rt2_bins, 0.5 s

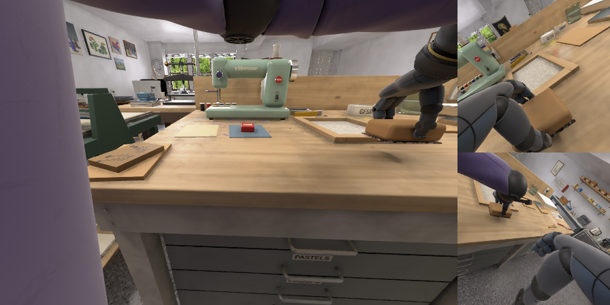R 435 -113 199, 0 0 -100, 98 -18 0, 83, tips 17 -11 104, 26 92 107, 7 92 107. L 702 55 68, 12 -12 -98, -71 -71 0, 58, tips 17 -5 106, 26 -79 106, 7 -79 106. Camera 233 68 145, 62 68 -40, 74 -68 0

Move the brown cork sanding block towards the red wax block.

0 128 128 128 128 128 128 0 128 128 128 128 128 128 128 128 128 84 168 130 129 128 110 121 128 128 128 128 128 128 128 128 128
